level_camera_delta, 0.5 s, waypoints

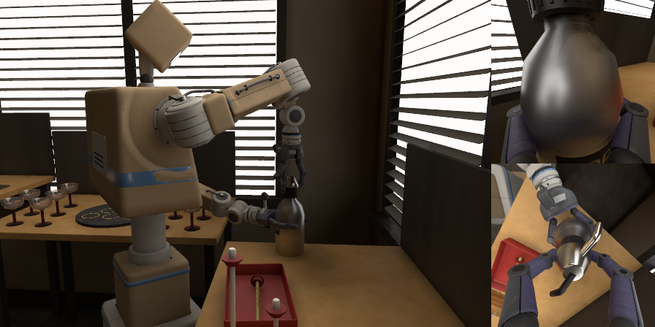R 145 286 1178, 0 100 1, 85 0 53, 42, tips 0 -30 145, 0 29 146. L 171 397 1162, 86 -1 -51, -51 0 -86, 65, tips 0 44 145, 0 -37 144. Base. Camera 1286, 0 17 99, 100 1 0

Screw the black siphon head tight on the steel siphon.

R500498500500495500496t500498500i500501500 L500500500500500500485t500460490i500556474 B500500500
